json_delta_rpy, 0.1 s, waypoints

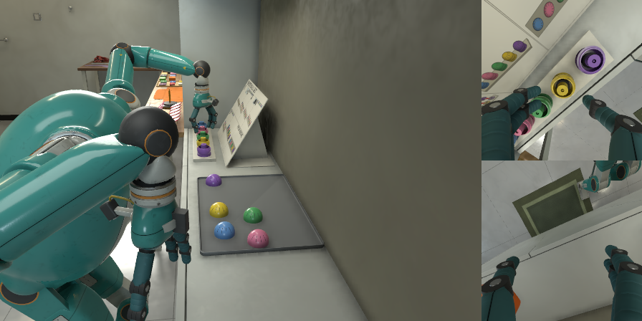R 250 -481 168, 0 0 -100, 36 93 0, 126, tips 0 -75 146, 12 74 147, -12 74 147. L 356 508 107, 2 3 -100, -76 -65 -3, 62, tips 0 40 145, 12 -39 146, -12 -39 146. Base. Camera 301 -908 543, 14 91 -38, 99 -14 2

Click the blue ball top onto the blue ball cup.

{"right": {"position": {"x": -0.7, "y": 0.4, "z": 0.4}, "rotation": {"roll": -0.1, "pitch": -0.1, "yaw": 0.9}, "index": {"index_x": 0.0, "index_y": -0.1, "index_z": 0.0}, "middle": {"middle_x": 0.0, "middle_y": -0.1, "middle_z": 0.0}}, "left": {"position": {"x": 0.5, "y": -57.6, "z": -0.9}, "rotation": {"roll": -0.4, "pitch": 0.3, "yaw": 5.5}, "grip": 0.51, "thumb": {"thumb_x": 0.0, "thumb_y": 0.2, "thumb_z": -0.1}, "index": {"index_x": 0.0, "index_y": -0.7, "index_z": -0.2}, "middle": {"middle_x": 0.0, "middle_y": -0.7, "middle_z": -0.1}}, "base": {"forward": 0.1, "left": -0.4, "turn_left": 0.0}}
